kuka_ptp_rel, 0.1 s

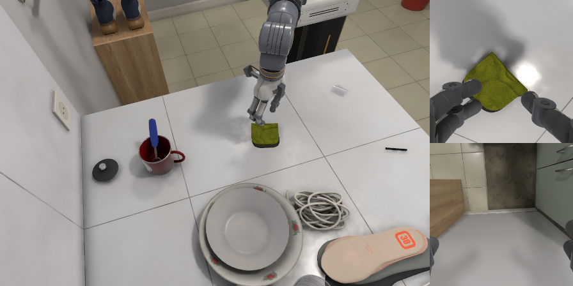R joints -20 106 261 0 -106 -70, 668 46 257, 0 0 -100, 0 100 0, 126, tips 0 -75 146, 12 74 147, -12 74 147. L joints 56 90 104 0 -90 -30, 344 601 79, 0 1 -100, -90 -44 0, 40, tips 0 29 146, 12 -28 147, -12 -28 147. Torso joints 607. Camera 599 1068 696, -12 -56 -82, -96 29 -6

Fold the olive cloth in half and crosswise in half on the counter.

L: PTP_REL {A1 -0.30, A2 0.50, A3 0.1, A4 -0.52, A5 -0.66, A6 -7.30}
L: GRIP(41.1)
